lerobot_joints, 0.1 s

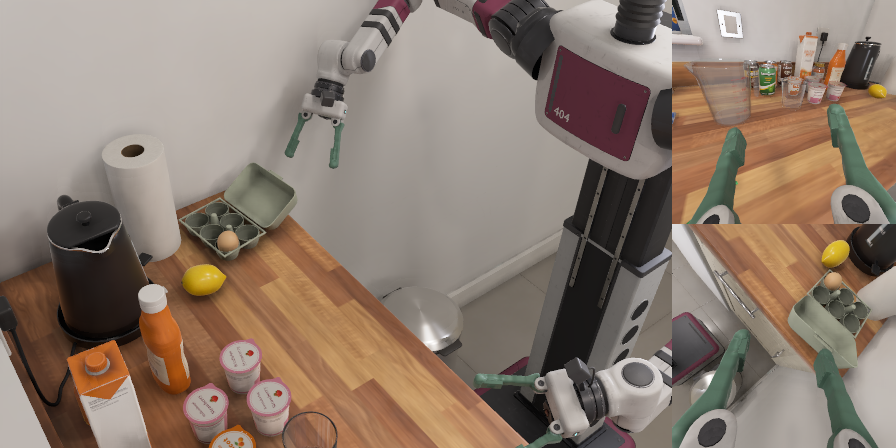R joints -29 89 116 94 -27 150, 375 -439 123, 54 33 -77, 59 -80 8, 80. L joints 0 19 83 -74 28 -71, 521 233 111, 89 -43 -13, -38 -87 32, 100. Torso joints 880. Camera 1051 594 993, -44 -62 -65, -81 58 0
{"right_j1.pos": -29.0, "right_j2.pos": 89.2, "right_j3.pos": 116.2, "right_j4.pos": 93.9, "right_j5.pos": -26.8, "right_j6.pos": 150.4, "right_grip.pos": 80, "left_j1.pos": 0.0, "left_j2.pos": 19.3, "left_j3.pos": 82.7, "left_j4.pos": -73.8, "left_j5.pos": 28.2, "left_j6.pos": -71.2, "left_grip.pos": 100, "t1.pos": 880.1}

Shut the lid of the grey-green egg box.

{"right_j1.pos": -23.9, "right_j2.pos": 79.6, "right_j3.pos": 110.8, "right_j4.pos": 95.6, "right_j5.pos": -37.8, "right_j6.pos": 141.8, "right_grip.pos": 80, "left_j1.pos": 0.0, "left_j2.pos": 19.3, "left_j3.pos": 83.0, "left_j4.pos": -74.5, "left_j5.pos": 28.1, "left_j6.pos": -70.6, "left_grip.pos": 100, "t1.pos": 879.9}
